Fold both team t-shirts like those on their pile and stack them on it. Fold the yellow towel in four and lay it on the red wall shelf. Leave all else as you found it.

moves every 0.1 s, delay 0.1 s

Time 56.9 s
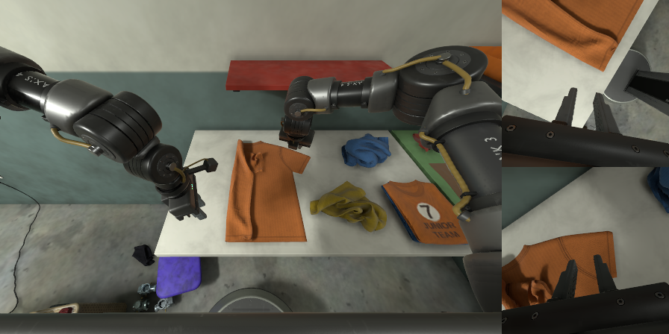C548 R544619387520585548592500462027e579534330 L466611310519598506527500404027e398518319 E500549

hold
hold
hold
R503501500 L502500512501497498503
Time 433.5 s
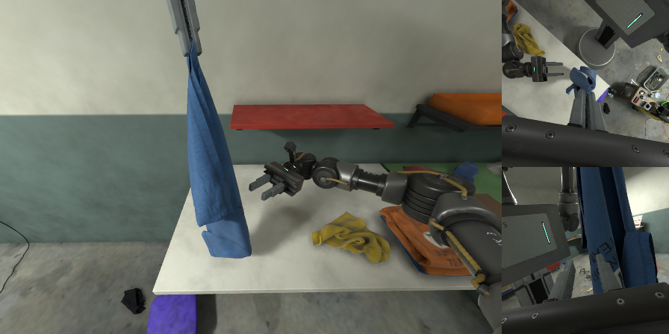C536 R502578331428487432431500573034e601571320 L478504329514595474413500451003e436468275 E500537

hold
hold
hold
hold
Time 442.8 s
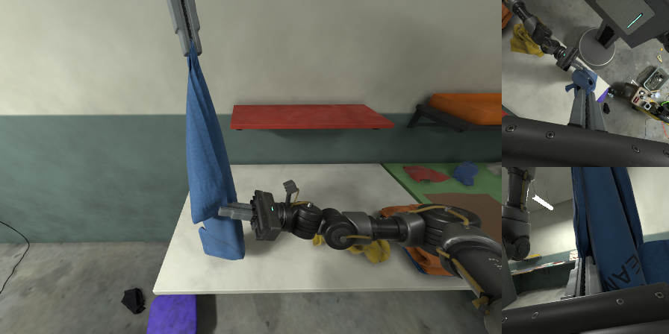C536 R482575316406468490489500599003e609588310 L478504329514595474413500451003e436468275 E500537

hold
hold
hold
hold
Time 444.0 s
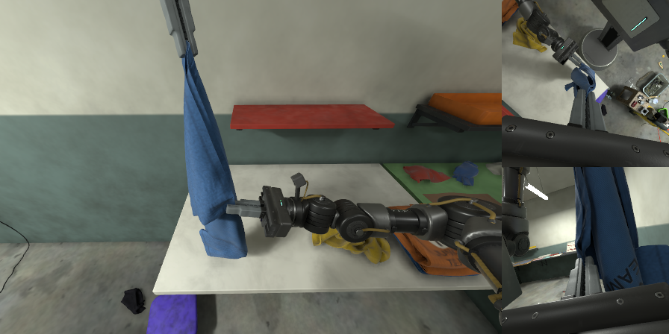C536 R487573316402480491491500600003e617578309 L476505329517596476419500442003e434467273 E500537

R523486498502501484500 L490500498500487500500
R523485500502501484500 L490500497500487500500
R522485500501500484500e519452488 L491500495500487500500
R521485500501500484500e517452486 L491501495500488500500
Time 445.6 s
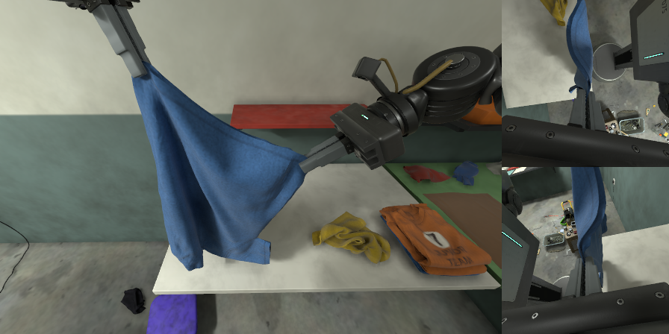C536 R522544314420560496496500600003e634517286 L461510321528596491469500405003e413464257 E500537

R514478499501500484500 L494506491500490500500e484504499
R513477500501500484500 L494506492500491500500e484505498
R512476500500500484500 L494506493500492500500e484505499
R511475499500500483500 L494507493500492500500e483505500
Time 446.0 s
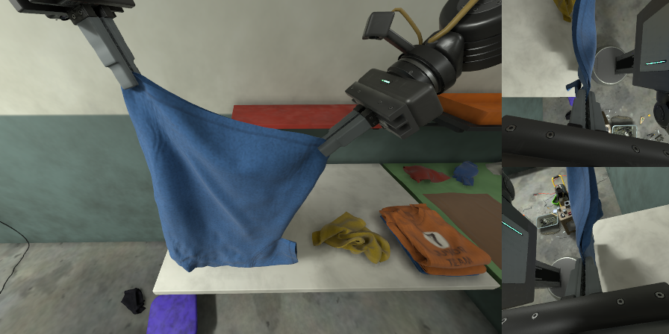C536 R528535314435576498497500600003e629503282 L459513317529596495482500402003e407465256 E500537

R511476500500500483500 L494508492500492500500e482506500
R510477501501500483500 L494507492500492500500e483507500
R508478501501500484500 L494507492500492500500e483507501
R507478501501500484500 L495507493500492500500e484507502
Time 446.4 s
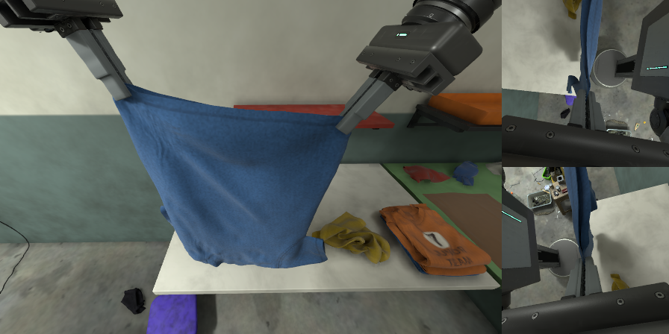C536 R533526314453588498497501600003e617487277 L456516314530596498493500400003e400468256 E500537

R505483500500500487500 L497506495500494500500e487507504
R502488500500500490500 L498504496500496500500e491505504
R501495500
L501501500500499501500
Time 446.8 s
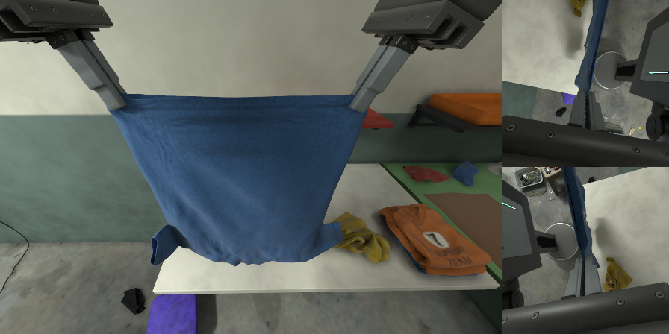C536 R535519314468595499498501600003e603474270 L455518312530595501501500400003e395471258 E500537

R502501501500500499500
hold
hold
hold
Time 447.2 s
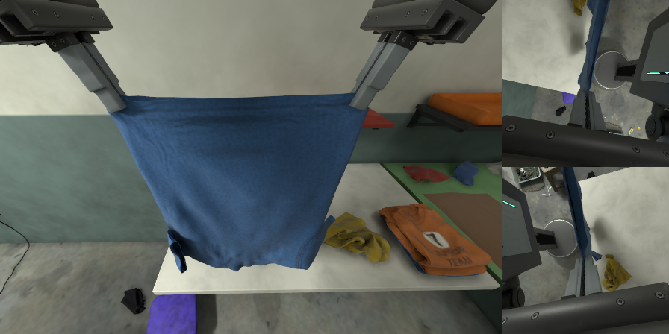C536 R535518314471596499498501600003e600473269 L455519312529596501502500400003e394471258 E500537

hold
hold
hold
hold
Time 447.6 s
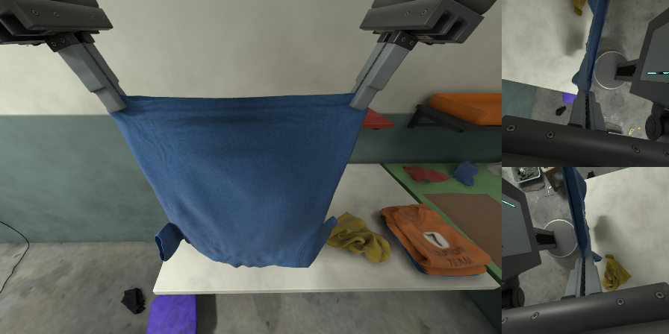C536 R535518314471596499498501600003e600473269 L455519312529596501502500400003e395471258 E500537

hold
hold
hold
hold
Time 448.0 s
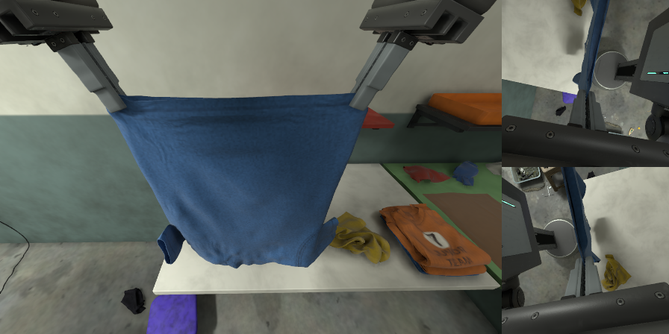C536 R535519314471596499498501600003e600473269 L455518312529596501502500400003e394471258 E500537

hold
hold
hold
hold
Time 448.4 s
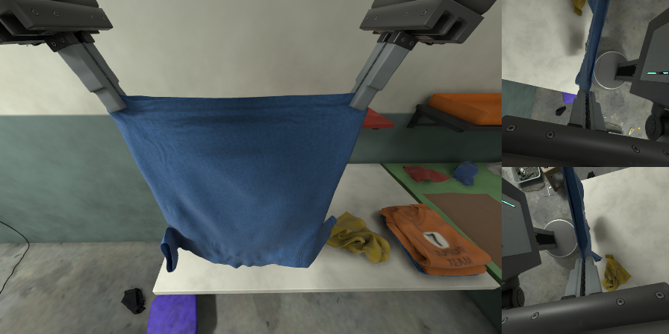C536 R535519314471596499498501600003e600473269 L455518312529596501502500400003e394471258 E500537

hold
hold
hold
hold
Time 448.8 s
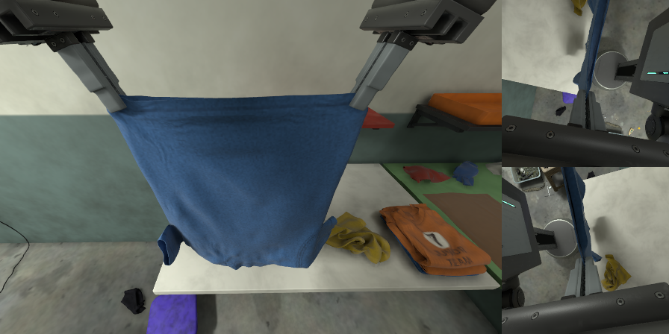C536 R535519314471596499498501600003e600473269 L455518312529596501502500400003e394471258 E500537

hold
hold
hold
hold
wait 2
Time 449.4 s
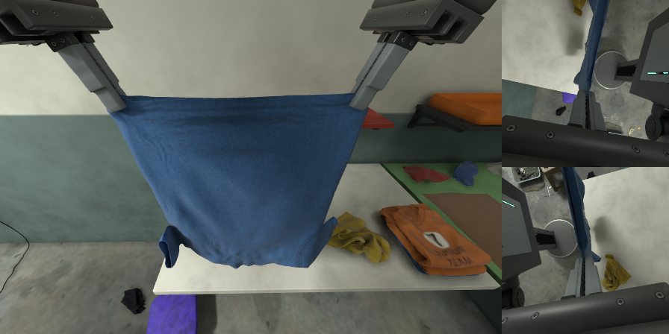C536 R535519314471596499498501600003e600473269 L455518312529596501502500400003e394471258 E500537

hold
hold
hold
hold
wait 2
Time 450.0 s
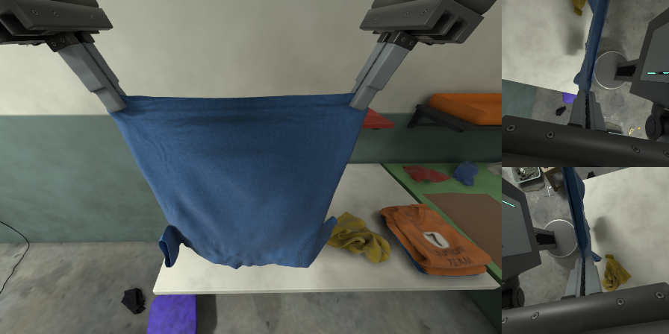C536 R535519314471596499498501600003e600473269 L455518312529596501502500400003e394471258 E500537

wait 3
B492500500
B477500500
R500499496 B461500500
B450500500
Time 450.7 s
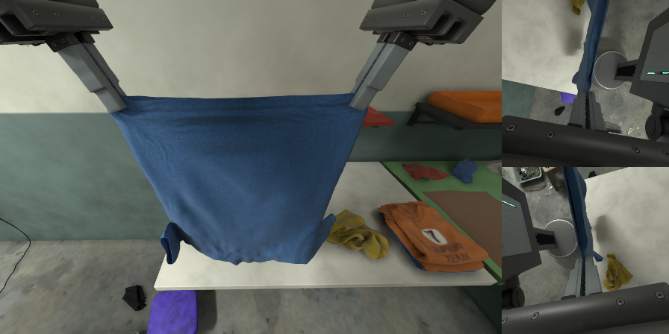C537 R535519314471596498498502600003e600472268 L455519312529596500502499400003e394470257 E500537

B446500500
B449500500
B461500501
B476500501
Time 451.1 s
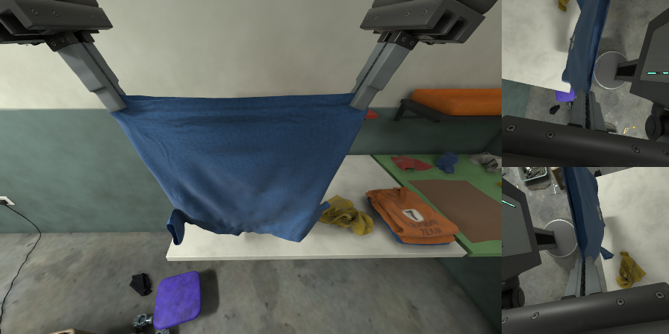C536 R535518314471596500498500600003e600473271 L455518312529596501502501400003e394471260 E500537

hold
hold
L500501504
hold
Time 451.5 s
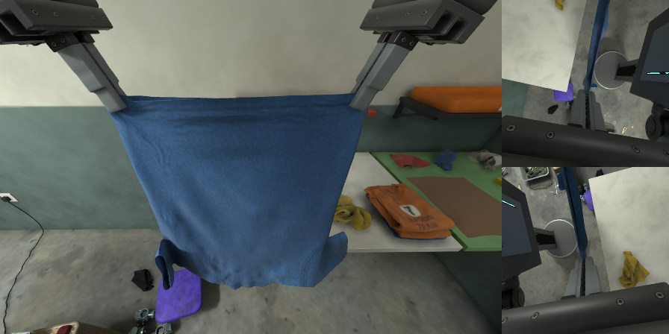C536 R535519314471596499498501600003e600473268 L455519312529596501502500400003e394470257 E500537

hold
R500499497
hold
R500502501 L500502501
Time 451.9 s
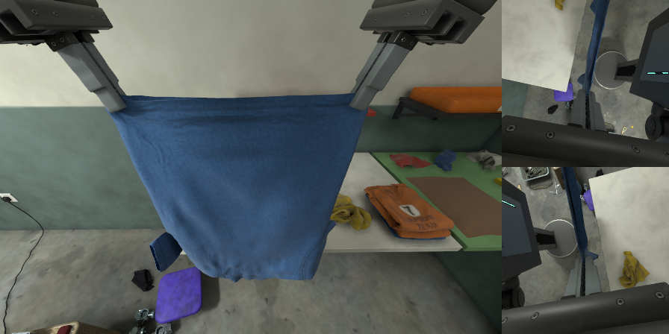C536 R535518314471596499498500600003e600473269 L455518312529596501502500400003e394471258 E500537

R501508496 L501508496e490507506
R501515489 L502515489e481514513
R502525485 L502526484e472522520
R502532485 L502534484e470528526
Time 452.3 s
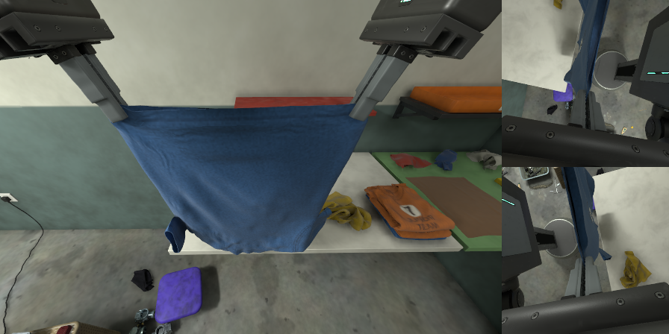C536 R535521312471596499498501600003e603475270 L455521310529596501502500400003e391473260 E500537

R501537489501500501500 L501539489e473529526
R499539493 L500539494
R499540496 L500541496
R500540497 L500543496
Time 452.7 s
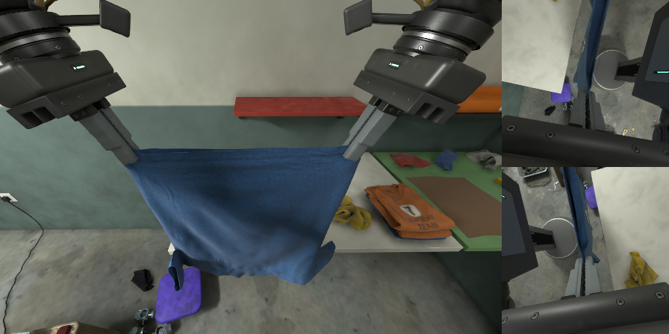C536 R535537307470596500498499600003e613483274 L456537305529596501502500400003e381483269 E500537

R501541498 L500544496
R502543499 L500544497
R502544498e508516514 L499543499e491517514
R503544497 L498543499e493515513
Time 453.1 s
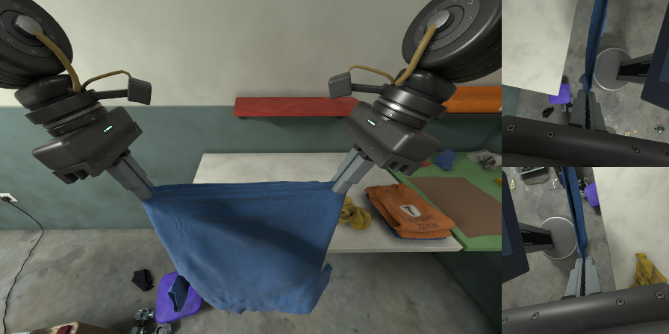C536 R536554307470595500498499600003e617490282 L456555304529596501502500400003e376491276 E500537

R503542497 L498542498
R502538498 L500539496
R501531499 L501531497
R501523500 L501522499
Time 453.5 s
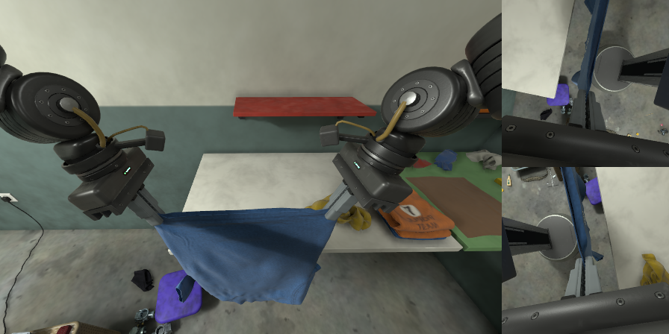C536 R536570306470595500498499600003e619497287 L456571303529596501502500400003e375497282 E500537

R501512500 L500511500
hold
hold
hold
